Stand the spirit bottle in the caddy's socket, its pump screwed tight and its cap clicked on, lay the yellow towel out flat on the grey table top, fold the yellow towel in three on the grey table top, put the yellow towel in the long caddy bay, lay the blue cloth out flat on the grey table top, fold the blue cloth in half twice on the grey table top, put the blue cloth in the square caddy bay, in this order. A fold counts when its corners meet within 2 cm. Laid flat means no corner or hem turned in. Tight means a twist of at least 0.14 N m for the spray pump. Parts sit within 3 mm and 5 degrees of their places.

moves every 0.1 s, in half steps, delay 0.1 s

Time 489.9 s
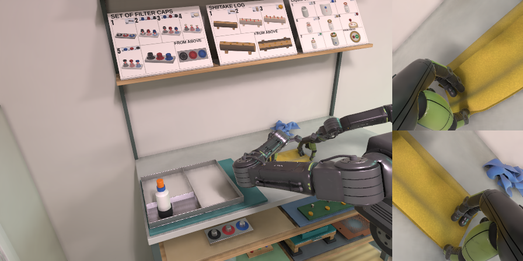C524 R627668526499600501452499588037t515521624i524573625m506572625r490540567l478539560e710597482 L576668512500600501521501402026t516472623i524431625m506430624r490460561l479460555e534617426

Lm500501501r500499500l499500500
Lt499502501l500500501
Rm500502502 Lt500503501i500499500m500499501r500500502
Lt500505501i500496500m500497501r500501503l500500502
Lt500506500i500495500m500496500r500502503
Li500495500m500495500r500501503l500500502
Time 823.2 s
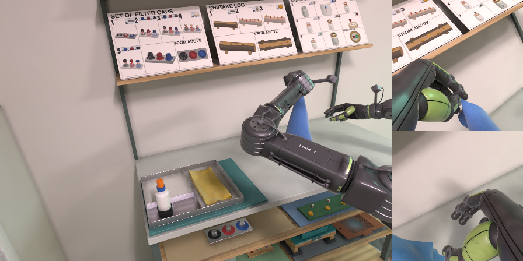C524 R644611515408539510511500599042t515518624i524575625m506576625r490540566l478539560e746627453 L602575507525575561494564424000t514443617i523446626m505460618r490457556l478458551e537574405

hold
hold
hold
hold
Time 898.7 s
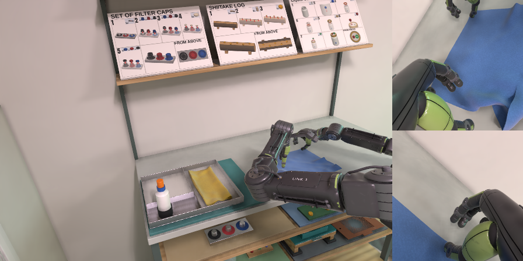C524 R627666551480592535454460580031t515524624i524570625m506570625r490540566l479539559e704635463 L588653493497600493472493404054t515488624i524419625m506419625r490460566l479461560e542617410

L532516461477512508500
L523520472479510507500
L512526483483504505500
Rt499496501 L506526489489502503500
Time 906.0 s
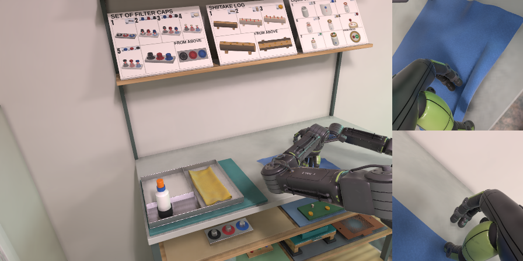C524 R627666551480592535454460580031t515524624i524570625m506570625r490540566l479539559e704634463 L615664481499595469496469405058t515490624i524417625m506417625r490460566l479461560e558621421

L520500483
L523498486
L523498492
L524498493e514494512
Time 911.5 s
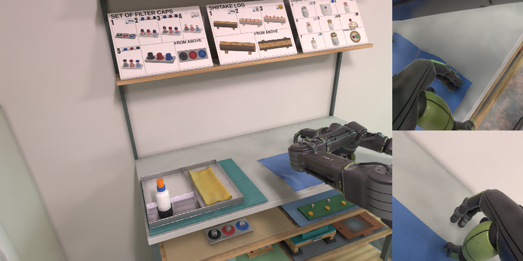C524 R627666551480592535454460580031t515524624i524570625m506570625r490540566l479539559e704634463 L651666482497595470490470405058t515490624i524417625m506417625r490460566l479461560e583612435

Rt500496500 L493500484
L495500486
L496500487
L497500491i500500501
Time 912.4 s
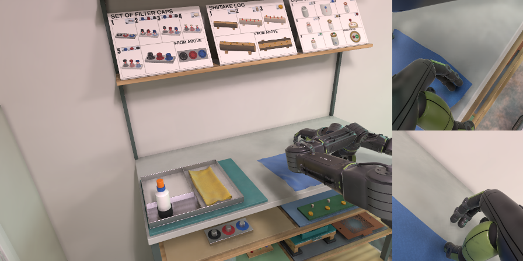C524 R627666551480592535454460580031t515524624i524570625m506570625r490540566l479539559e704634463 L650666479497595470490470405058t515490624i524417626m506417625r490460566l479461560e580613434

L490468496i500500499
L480468494497502500500
L466472488
Rt500497500 L449476482500504500500
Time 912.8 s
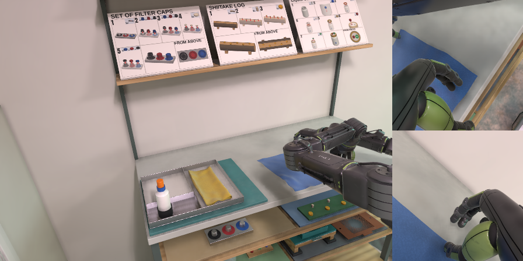C524 R628666551480592535454460580031t515524624i524570625m506570625r490540566l479539559e704634463 L647660478496595469489469406058t515490624i524417625m506417625r490460566l479461560e578610434

L434480478500504500500
L424482476500504500500
L417486475500506500500
L414490475e424492459
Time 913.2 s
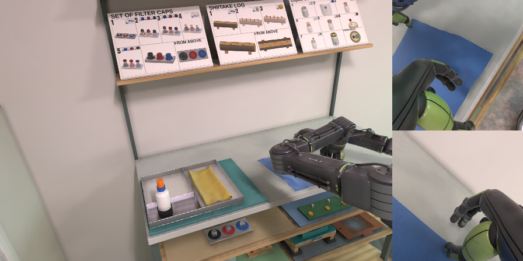C524 R627666551480592535454460580031t515524624i524570625m506570625r490540566l479539559e704634463 L633656473495595470486469406058t515490624i524417625m506417625r490460566l479461560e566609430

L414494475499504499500
L418498476497506500500
L420502477499506501500
Rt500498501 L418504479500506500500
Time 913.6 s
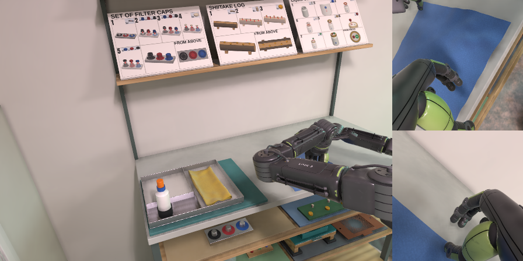C524 R627666551480592535454460580031t515524624i524570625m506570625r490540566l479539559e704634463 L614655468494595469483469407058t515490624i524417625m506417625r490460566l479461560e550608420

L418508479500506500500
L421514479500506500500
L435520482500506500500e461500451
L454522487
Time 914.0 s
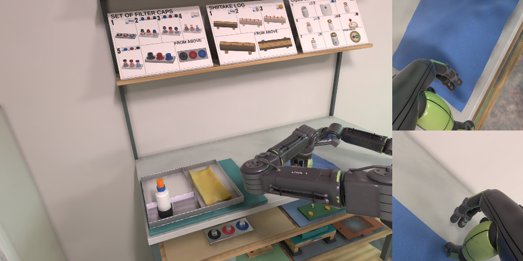C524 R627666551480592535454460580031t515524624i524570625m506570625r490540566l479539559e704634463 L597658464493595470478469407058t515490624i524417625m506417625r490460566l479461560e538609408

L472524491499502501500
L486530494
L494526497
Rt501497501 L500512497
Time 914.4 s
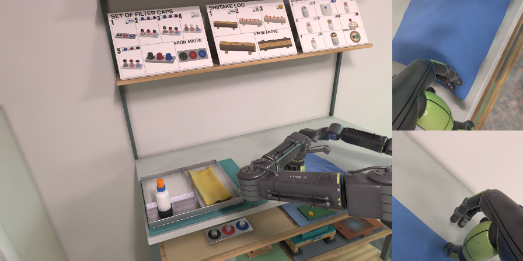C524 R627666551480592535454460580031t514524624i524570625m506570625r490540566l479539559e704634463 L591664462493595469477468408058t515490624i524417625m506417625r490460566l479461560e534610402

hold
L501498499
hold
Rt501497500
hold
Rt502497500
L503498500
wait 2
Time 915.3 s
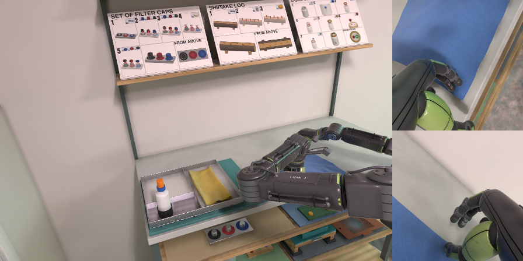C524 R627666551480592535454460580031t515524624i524570625m506570625r490540566l479539559e704634463 L592665463493595469477468408058t515490624i524417625m506417625r490460566l479461560e534611402

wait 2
L500500497
hold
L501502499
hold
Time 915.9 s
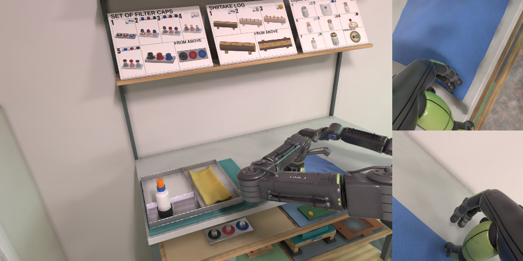C524 R627666551480592535454460579031t515524624i524570625m506570625r490540566l479539559e704634463 L592665462493595469477468408058t515490624i524417625m506417625r490460566l479461560e534611402

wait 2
L500498497
L499498496
L496500493
L494500491
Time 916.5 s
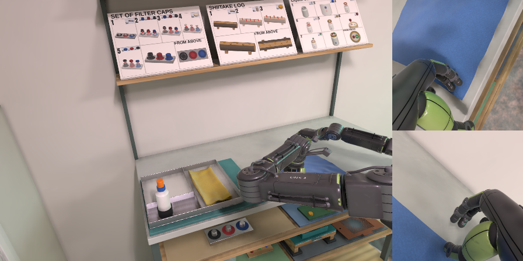C524 R627666551480592535454460579031t515524624i524570625m506570625r490540566l479539559e704634463 L591666462493595469477468408058t515490624i524417625m506417625r490460566l479461560e534611401

L495500489
Rt501497500 L495500489
L495500489
L495500489
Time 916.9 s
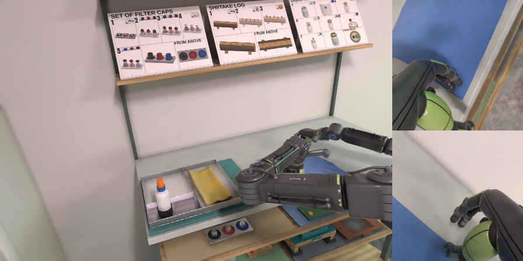C524 R627666551480592535454460580031t515524624i524570625m506570625r490540566l479539559e704634463 L590666460493595470477469408058t515490624i524417625m506417625r490460566l479461560e533611399

L495500489
Rt500498501 L494500491i500500501
L497500494
hold
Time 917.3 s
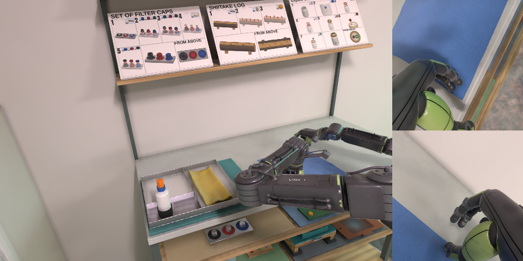C524 R627666551480592535454460580031t515524624i524570625m506570625r490540566l479539559e704634463 L589666459493595470477469408058t515490624i524417626m506417625r490460566l479461560e532611397

hold
R500488497 L500488497500500500500
R500474494501502501500 L503474497503500500500t500499500i500499500
R503460489504502501500t500499500 L503464500508498500500t501494500i500501500m500502500r500500499l500500499
R506458480504502501500t500501500 L504466501514496497500t500497500i500503499r500501500l501500500
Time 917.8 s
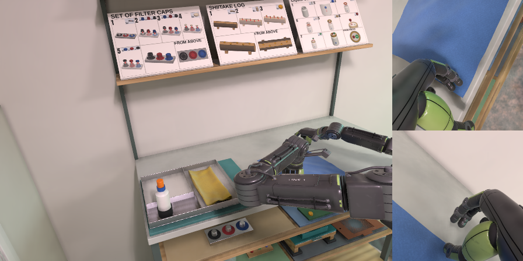C524 R627664551480592535455460580033t515522625i524570625m506570625r490540566l479539559e704634463 L589663459493595471477470407058t515490624i524417626m506417625r490460566l479461560e531610397

R513460468506502503500 L507470510521492496500t501492499m500504499r500500499l500500499
R519462454506504503500 L510474521527488496500t500499500i500503500m500503500r500500501l500500501
R524468441506504503500 L511478528528488498500t500496500i500502500r500499500l500499500
R527472433506504503500 L511484531530488496500t500490499i499506499m500505499r500499498l500499498
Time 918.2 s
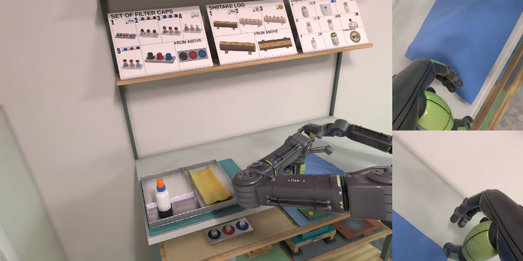C524 R630656545480590539457456579032t515523625i524570625m506570625r490540566l479539559e711637461 L590657462496599485482484403048t515483624i524420625m506421625r490460565l479461559e530610394

R529478427506504503500 L511490534528488495500t500497500i500502500m500502500r499500500l501500500
R530482424506504503500e547518471 L508490531530486496500t500492499i500505500m500505499r500500498l500500499
R527488427506504503500 L507492521530486496500t500501500i500500501m500500501r500501501l500501501
R524492430504504504500 L505492511528488498500t500503500l500500501
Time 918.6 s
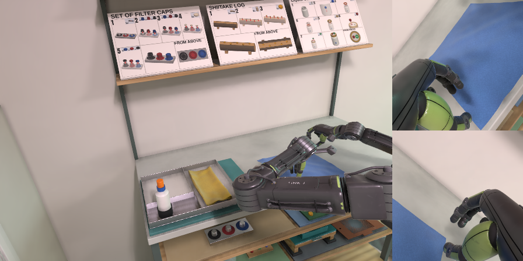C524 R636651530479587544461451578032t515523625i524570625m506570625r490540566l479539559e721642455 L592655470500600506492506401038t515477624i524424625m506425625r490460565l479461559e530613394

R522496431503504503500 L501492504527490499500t500505501i500501500m500500501
R521496432504504501500 L500492500528490500500t500502501i500501500r500500501
R519498434504504501500 L499494499527490502500t500495500i500503499m500503499r500499500
R519502434504504501500 L499494499527490502500t500498500i500503500m500503500e502520487
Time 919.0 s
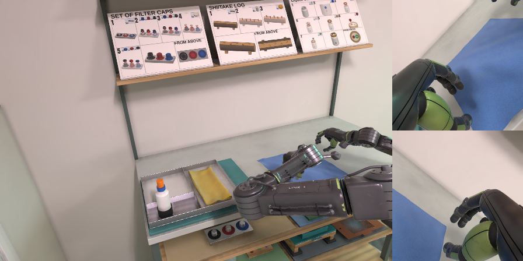C524 R641649515478585548464448577032t515523625i524570625m506570625r490540566l479539559e728647448 L592653473499596527500527404040t515480624i523425625m506425626r490460566l479461560e530618390

R518504432504504501500e523516469 L500494497527490502500t500493499i500504499m500504499r500500499l500500499
R515506432504504501500 L499496496525490500500t499500500i500502500m500502500r500500501l500501500
R515506438504504501500 L497496494524490502500t500495500i500502500m500502500r500501500l500500499
R512508444 L497498494521490502500t500502501r500500501l500500501
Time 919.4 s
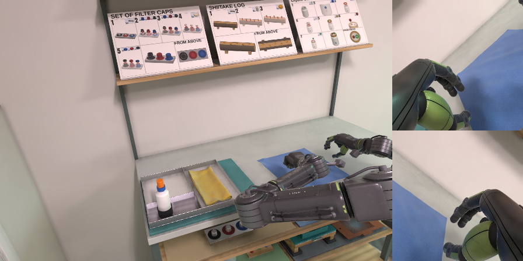C524 R644650501478583551468444577032t515523625i524570625m506570625r490540566l479539559e733651440 L592652473496589545507545411031t515475624i523429625m506429625r490460565l479461559e531622387

R511504453503502500500 L499498496517492500500t500497500m500502500r500500499l501500500
R510504465 L500500497513496502500t500502500m500500501r500499500
R506502480501502501500 L500500497507498502500t500502500m500499500
Lm500499500r500500501
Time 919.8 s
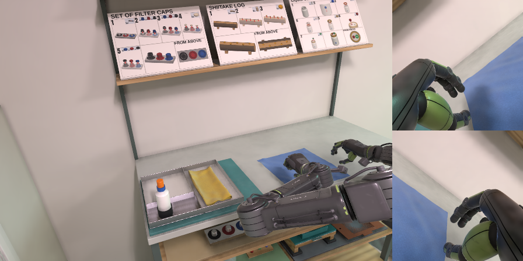C524 R647652491479582553469443576032t515523625i524570625m506570625r490540566l479539559e736654434 L591652473492583556511556418029t515474624i523430625m506431625r490460566l479461559e532627384

L500498500
hold
hold
hold
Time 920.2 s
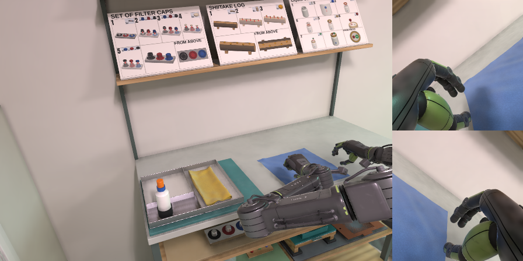C524 R647652491479582554470442576032t515523625i524570625m506570625r490540566l479539559e736654433 L591652473492582556511557418031t515476624i523430625m506430625r490460566l479461559e532627384

R501498499
R503498500 L500496497
hold
L500498497
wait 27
R500514503 L501514504
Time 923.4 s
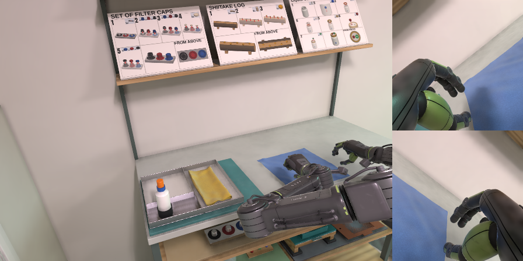C524 R647652491479582554470442576032t515523625i524570625m506570625r490540566l479539559e736654433 L591652473492582556511557418031t515476624i523430625m506430625r490460566l479461559e532627384

R498530510500498500500e507498496 L501530510
R498538513 L503540511
R500538511 L503540509503500500500
R500540506 L501540504
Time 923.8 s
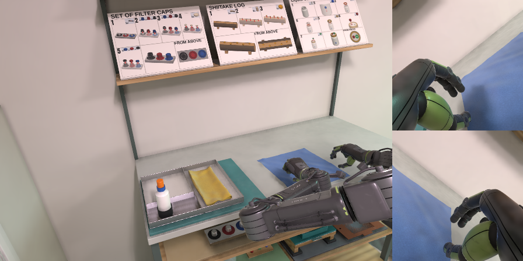C524 R647659493478582553469443576032t515523625i524570625m506570625r490540566l479539559e737654432 L591658475492582556511557419031t515476624i523430625m506430625r490460566l479461559e533630384

R500536503 L500536500e506510497
R500520500 L501520499
L501504499
hold
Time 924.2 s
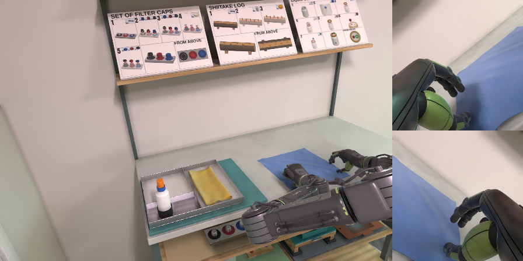C524 R647665494478582553469442576032t515523625i524570625m506570625r490540566l479539559e738655430 L591665475492582557511558419031t515476624i523430625m506430625r490460566l479461559e535633383

R501498499
hold
R501500499
L500500500
R501500499
R501502499 L501502499
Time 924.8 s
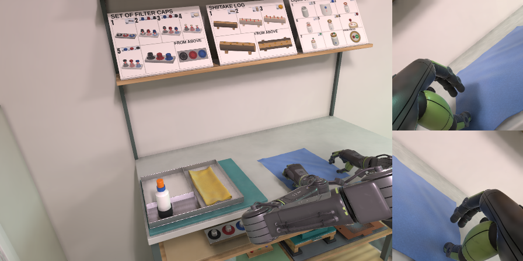C524 R647665494478582553469442576031t515523625i524570625m506570625r490540566l479539559e738655429 L591665475492582557511558419031t515476624i523430625m506430625r490460566l479461559e535633383

hold
L500502497
Rt499499500
hold
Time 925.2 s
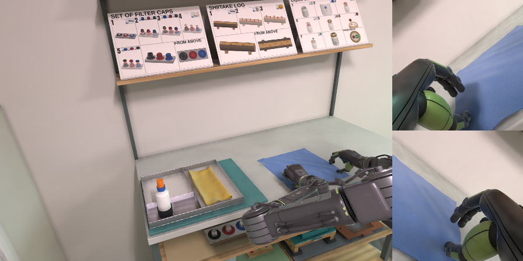C524 R647665494478582553469442576030t515525625i524570625m506570625r490540566l479539559e738656429 L591665475492582557511558419031t515475624i523430625m506430625r490460566l479461559e535633383

hold
R500500500 Lt500502500
R500500497t500498500 L501500499t500503500
R502500493t500497500 L503500494t500503501
R503500489 L503500489
R506500486t500496500 L503500483t500504501
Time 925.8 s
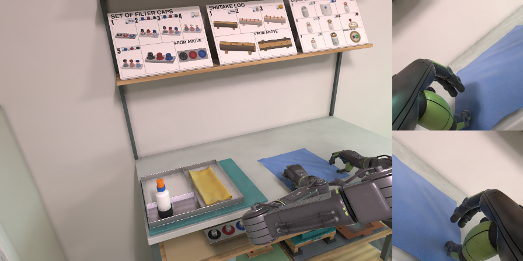C524 R647666494478582553469443576029t515526624i524570625m506570625r490540566l479539559e738656429 L591666475492582557511558419030t515475624i523430625m506430625r490460566l479461559e535633383

R507500482 L505500482
R507500482t500495500 L506500480t499505501
R507500482 L506500480t499506501
R507500482 L505500482
